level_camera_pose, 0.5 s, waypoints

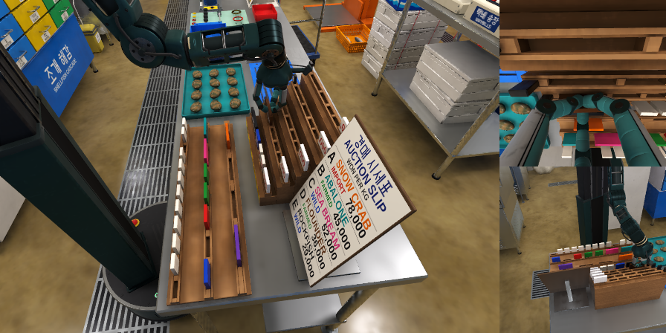R 52 488 667, -5 100 1, -41 -1 -91, 3, tips 0 -6 151, 6 3 149, -14 8 152. Base. Camera 1411, -2 75 66, 100 3 0
R513622417495600501459499409003t500500500i500500500m500500500 B500500500

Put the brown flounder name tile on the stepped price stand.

R513623417495600499459497409000t500508495i491494494m513493493
